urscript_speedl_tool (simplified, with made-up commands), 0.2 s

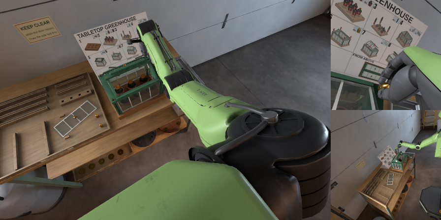R -110 563 662, 0 100 0, -24 0 97, 7, tips 15 36 125, 24 58 125, 6 58 126, -11 43 56. Base. Camera 756, 0 87 49, 100 0 0

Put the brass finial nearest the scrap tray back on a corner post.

speedl(in_tool([0.001, 0.002, 0.015, 0.00, 0.00, 0.00]), a=5)
rq_move(255)
set_thumb([0.003, -0.005, 0.000])
set_index([-0.001, -0.004, -0.005])
set_middle([0.001, -0.005, -0.005])
set_ring([0.000, 0.000, 0.000])
set_base([0.000, 0.000, 0.00])
